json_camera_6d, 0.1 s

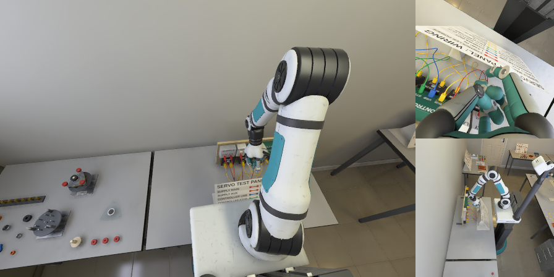R 244 148 830, 15 87 48, -93 -5 37, 24, tips 0 33 88, 15 -5 146, -9 -8 125, -10 13 147, 19 3 102. Base. Camera 1875, 0 -60 -80
{"arm": {"position": [0.244, 0.148, 0.830], "rotation": [-0.346, 0.497, -0.796, -0.926, -0.045, 0.375], "gripper": 0.024, "thumb": [0.000, 0.033, 0.088], "index": [0.015, -0.005, 0.146], "middle": [-0.009, -0.008, 0.125], "ring": [-0.010, 0.013, 0.147], "little": [0.019, 0.003, 0.102]}, "base": [0.000, 0.000, 0.000]}

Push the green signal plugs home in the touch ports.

{"arm": {"position": [0.243, 0.163, 0.835], "rotation": [-0.460, 0.423, -0.781, -0.885, -0.140, 0.445], "gripper": 0.028, "thumb": [0.000, 0.028, 0.100], "index": [0.015, -0.005, 0.146], "middle": [-0.013, -0.018, 0.110], "ring": [-0.010, 0.014, 0.147], "little": [0.020, 0.006, 0.093]}, "base": [0.000, 0.000, 0.000]}
